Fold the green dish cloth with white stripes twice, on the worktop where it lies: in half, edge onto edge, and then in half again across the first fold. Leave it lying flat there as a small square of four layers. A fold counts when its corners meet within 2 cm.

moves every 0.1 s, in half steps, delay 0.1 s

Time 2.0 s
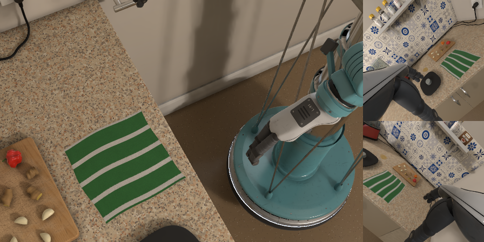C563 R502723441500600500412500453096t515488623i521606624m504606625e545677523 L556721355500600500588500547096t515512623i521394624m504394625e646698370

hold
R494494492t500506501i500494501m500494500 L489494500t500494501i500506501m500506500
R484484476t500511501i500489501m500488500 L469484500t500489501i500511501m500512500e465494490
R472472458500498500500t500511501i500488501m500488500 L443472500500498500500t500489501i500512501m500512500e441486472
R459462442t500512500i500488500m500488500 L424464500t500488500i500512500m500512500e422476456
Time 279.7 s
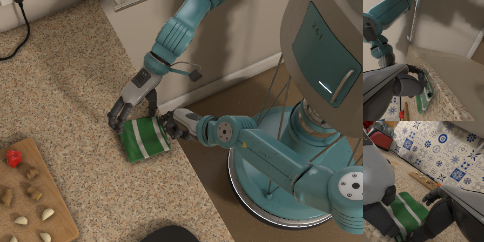C563 R487789398492594468422474443083t515498625i521595626m504595626e535777491 L508790385452584474547500412000t532422595i529390621m505460564e588719328

L523454477
L527448467
R501500499 L530448459
L530452456
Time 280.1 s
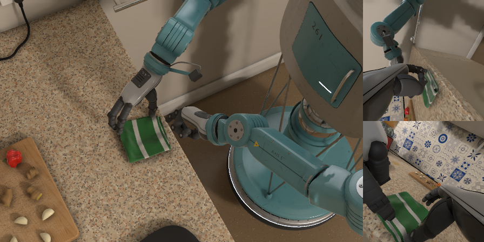C563 R487789398492594468422474443083t515498625i521595626m504595626e535777491 L513779379451583474547500412000t532422595i529390621m505460564e595709322

L524464462
L517476472
L510490484
L501496496
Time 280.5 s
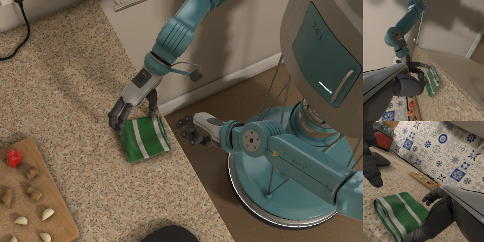C563 R487789398492594468422474443083t515498624i521595626m504595626e535777491 L518773372451584474547500412000t532422595i529390621m505460564e601704319

L499500499
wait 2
Rt500500499
R500498500
R500494500
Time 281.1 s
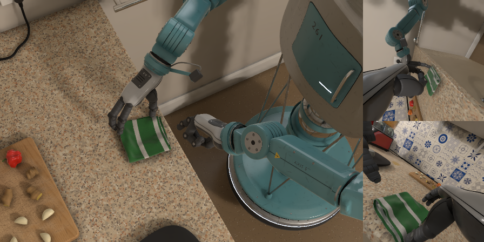C563 R487789398492594468422474443083t515498624i521595626m504595626e535777491 L518773372452584474547500412000t532422595i529390621m505460564e601703319

R499488501
R497484500t500500501
R494482500
R487480501
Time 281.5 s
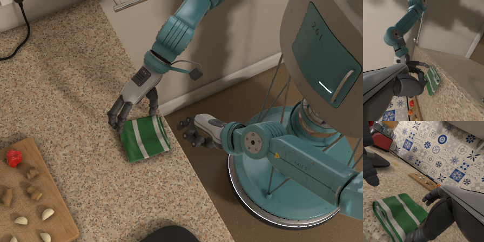C563 R487787398492594468422474443083t515497624i521595626m504595626e534776490 L518772372452584474547500412000t532422595i529390621m505460564e601703319

R480478503
R477480503
R477482500
R483488500
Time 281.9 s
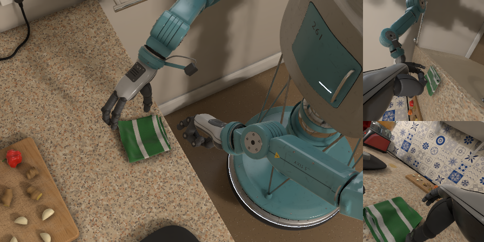C563 R483783398492594468422474443083t515498625i521595626m504595626e531773489 L518773372452584474547500412000t532422595i529390621m505460564e601703319

R489494500
hold
R497498500
hold
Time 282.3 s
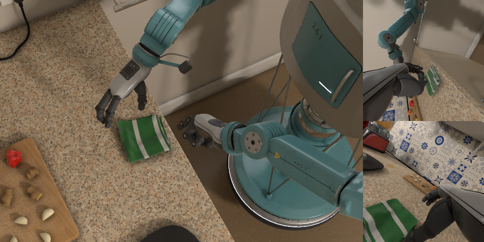C563 R481781398492594468422474443083t515498625i521595626m504595626e530772489 L518773372452584474547500412000t532422595i529390621m505460564e601703319

hold
hold
R510502499 L493512504
R523504497 L484524510
R534508494 L476538513
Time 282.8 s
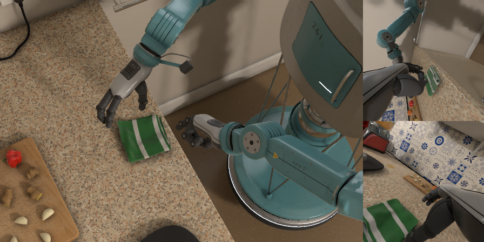C563 R483781398492594468422474443083t515498625i521595626m504595626e531773489 L516775373452584474547500412000t532422595i529390621m505460564e599705320

R541512493 L472548514
R541518493 L475556514
R535524493 L479556510
R524522496 L486542506
